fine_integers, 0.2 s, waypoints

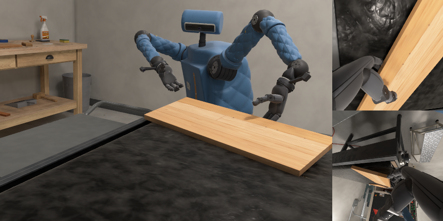R 418 316 984, 17 92 35, -38 39 -84, 96, tips 17 -13 122, 29 106 123, 6 107 125, -18 106 121. L 234 762 940, 97 8 -23, 24 -1 97, 77, tips 17 -12 124, 29 -110 121, 6 -102 124, -17 -95 120. Camera 896 1791 1249, -30 -92 -26, -95 29 6
41828,31628,98393,-11543,3873,2467,9600,1713,-1310,12169,2908,10619,12328,560,10706,12455,-1794,10645,12098,23394,76215,93951,13617,14330,11615,7732,1661,-1235,12383,2948,-10985,12144,560,-10250,12419,-1696,-9549,12026

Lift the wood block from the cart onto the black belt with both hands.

41786,29873,99084,-11527,3751,2428,9600,1725,-1326,12164,2937,10650,12382,560,10663,12496,-1798,10654,12081,22862,75843,93444,14152,14861,10996,9600,1665,881,12283,2918,-10821,12211,560,-10847,12359,-1849,-11025,11975
